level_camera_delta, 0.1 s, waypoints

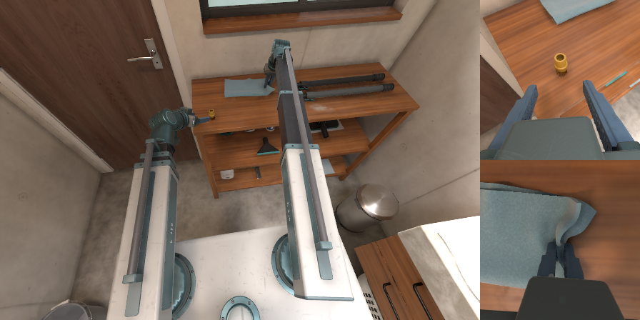R 147 677 903, -11 96 25, 99 9 8, 9. L -169 598 593, 28 63 72, 93 0 -36, 60. Camera 1557, 0 85 53, 100 0 0

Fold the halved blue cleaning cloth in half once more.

R482484497521505468496 L500500500500500501500
